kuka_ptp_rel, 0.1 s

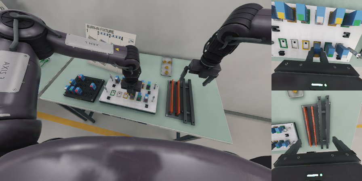R joints 136 48 -136 109 -72 24 152, 463 -276 200, 0 0 -100, -17 -99 0, 110. L joints 104 18 -115 103 -67 9 163, 437 49 77, 0 1 -100, -17 -99 -1, 19. Torso joints 756. Base. Camera 125 3 603, 54 4 -84, 7 -100 0

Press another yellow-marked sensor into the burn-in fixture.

L: PTP_REL {A1 0.02, A2 0.19, A3 -0.03, A4 0.13, A5 0.01, A6 -0.04, A7 -0.08}
L: GRIP(0.0)
